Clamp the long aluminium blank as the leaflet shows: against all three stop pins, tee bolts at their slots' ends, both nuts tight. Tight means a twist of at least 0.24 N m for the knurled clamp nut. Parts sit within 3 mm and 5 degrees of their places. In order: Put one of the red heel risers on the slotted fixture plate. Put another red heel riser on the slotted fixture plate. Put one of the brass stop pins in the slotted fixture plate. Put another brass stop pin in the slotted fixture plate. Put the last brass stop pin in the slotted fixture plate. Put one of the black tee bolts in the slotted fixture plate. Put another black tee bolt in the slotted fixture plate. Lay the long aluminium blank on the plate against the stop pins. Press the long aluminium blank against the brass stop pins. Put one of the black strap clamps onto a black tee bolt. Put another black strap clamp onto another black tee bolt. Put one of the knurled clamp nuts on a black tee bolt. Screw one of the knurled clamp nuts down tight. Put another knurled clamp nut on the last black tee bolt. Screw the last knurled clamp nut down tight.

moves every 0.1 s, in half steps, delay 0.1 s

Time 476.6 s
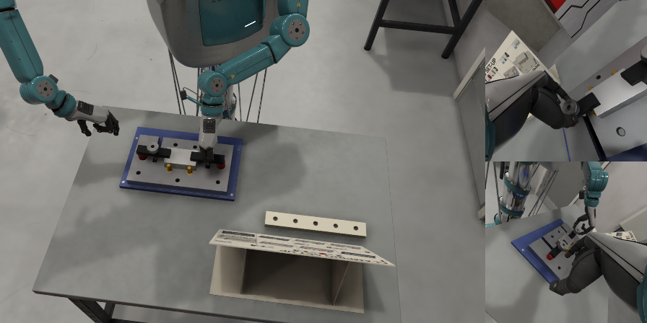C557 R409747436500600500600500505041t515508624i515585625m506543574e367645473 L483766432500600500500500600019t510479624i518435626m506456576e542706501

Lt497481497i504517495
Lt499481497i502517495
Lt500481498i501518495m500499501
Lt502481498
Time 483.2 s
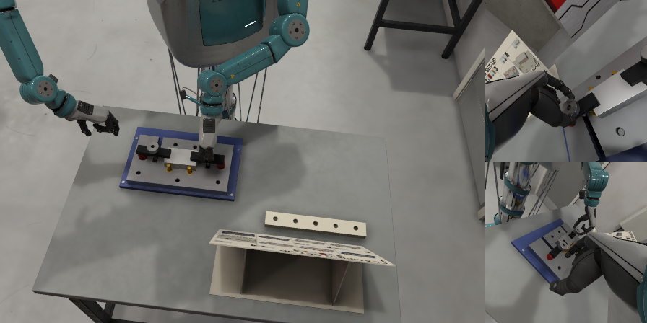C557 R409747436500600500600500505041t515508624i515585625m506543574e367645473 L483766432500600500499500600018t503479625i528436626m506455577e542706501

Lt504504500i496496500
Lt510505500i491495500
Lt512504500i488496500
Lt510501500i491500500
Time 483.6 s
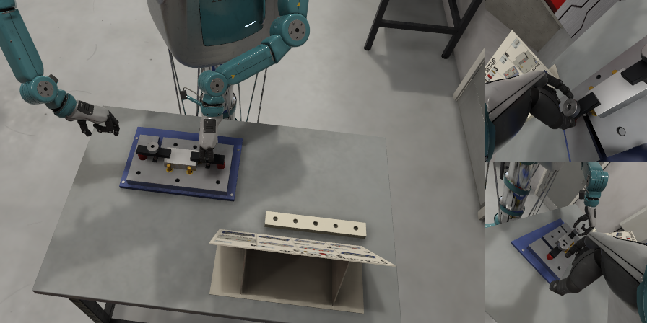C557 R409747436500600500600500505041t515508624i515585625m506543574e367645473 L484766432500600500500500600025t508483624i522431626m506455577e542706501

Lt506494499i496507499
Lt503486498i500514497
Lt501482497i501517496
Lt497484497i502516496
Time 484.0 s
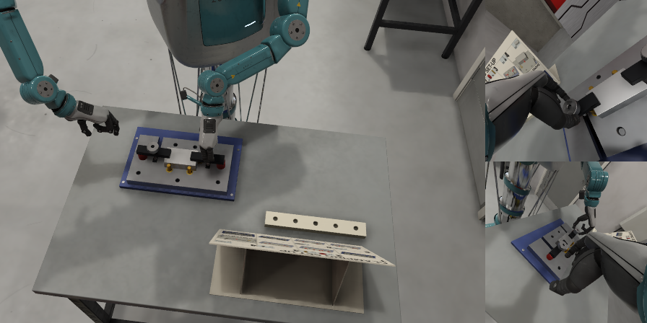C557 R409747436500600500600500505041t515508624i515585625m506543574e367645473 L484766432500600500500500600020t515480624i515434625m506455577e542706501

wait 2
Lt498484497i503515495
Li504515495
Lt498483497
Lt497483497
Li502515495
hold
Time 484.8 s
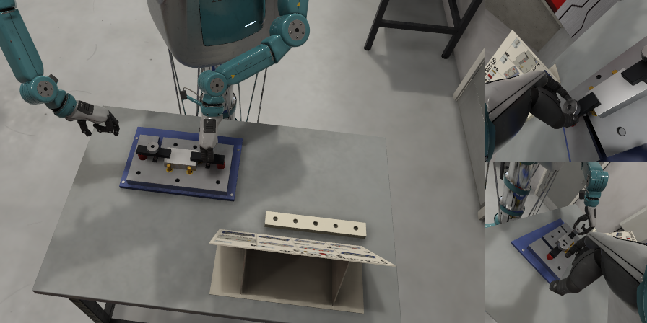C557 R409747436500600500600500505041t515508624i515585625m506543574e367645473 L484766432500600500499500600019t512479624i519435625m506455577e542706501

Lt496500500i502499500
Lt495504500i502496500
Li501496500
Lt500503500i499497500
